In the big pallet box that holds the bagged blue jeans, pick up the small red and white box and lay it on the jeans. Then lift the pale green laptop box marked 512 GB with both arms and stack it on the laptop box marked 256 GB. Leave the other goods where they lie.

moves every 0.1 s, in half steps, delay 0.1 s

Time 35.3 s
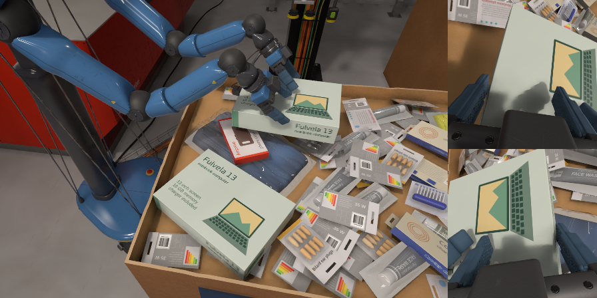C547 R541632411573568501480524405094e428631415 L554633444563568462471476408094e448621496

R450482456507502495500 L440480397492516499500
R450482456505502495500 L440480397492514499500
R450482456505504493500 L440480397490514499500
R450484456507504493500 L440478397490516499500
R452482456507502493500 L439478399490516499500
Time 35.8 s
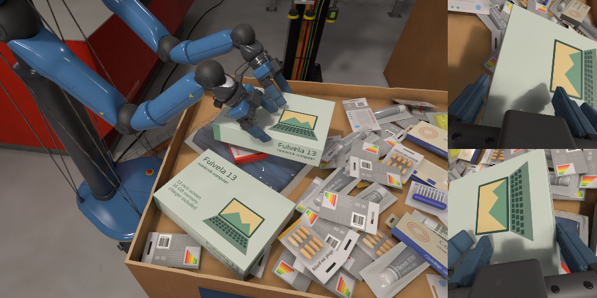C547 R526632392573568494471524407094e419638408 L543633423559568457462476411094e443621488

R452482456505502493500 L439478399492516499500
R452484456505504493500 L437480399492516501500
R454484454505504491500 L437478399490516501500
R454484454505502493500 L437480399490516501500
R454484454505502493500 L437478399492514501500
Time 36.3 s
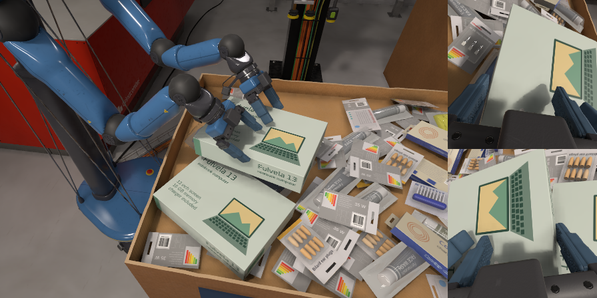C547 R512632372572568488462523410094e411642402 L531633402554568451453476415094e439619479

R454484454505504493500 L437478399492514501500
R454484454505504493500 L435478400490516501500
R456484455505504491500 L433478402490516501500
R456484453505504491500 L433476402490514501500
R456484455505502493500 L433478402492514501500
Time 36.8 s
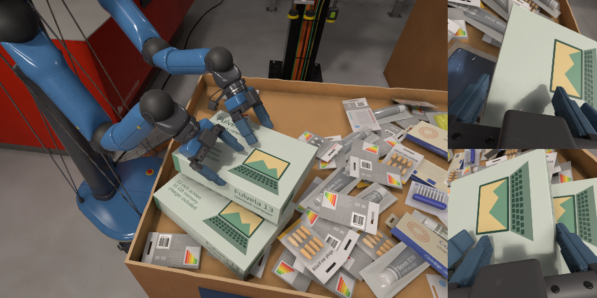C547 R497632353571568481454524415094e403645396 L519633381550568446446476419094e436613469

R458484457505502493500 L433478406492514501500
R463484460503502492500 L436478411490514501500
R472486471503500494500 L442478423490512501500
R480490482503500494500 L449482436492510503500
R492500497 L460492453492510503500
